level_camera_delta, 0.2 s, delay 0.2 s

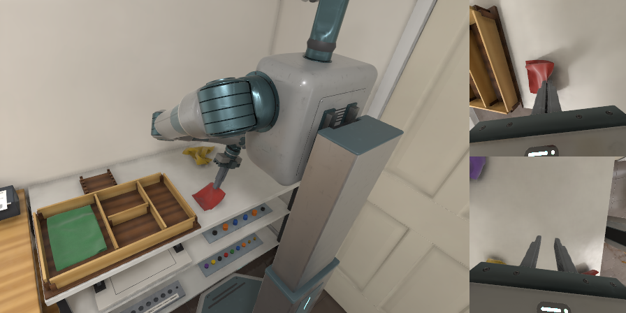R 138 747 1223, 3 97 -26, 29 -25 -92, 34. L 12 799 922, -29 93 -22, 74 36 56, 2. Base. Camera 855, 7 56 83, 99 -12 0

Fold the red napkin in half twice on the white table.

R500500500 L500499500499500501498 B500500500
